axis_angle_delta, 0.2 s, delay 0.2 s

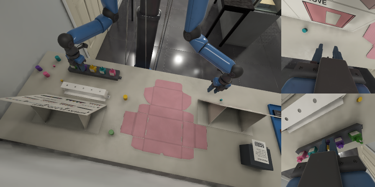R 363 -358 115, 0 0 -100, -25 -97 0, 13. L 304 542 55, 0 0 -100, 1 -100 0, 36. Base. Camera 814 80 827, -44 -3 -90, -18 98 6

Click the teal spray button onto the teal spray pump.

right position: 0.0 -0.1 0.0; rotation: 1.00 -0.03 0.00 0.1; gripper: 0.7
left position: 0.0 -0.1 0.1; rotation: 1.00 -0.02 0.00 0.1; gripper: 3.6
base: -0.1 4.1 0.1
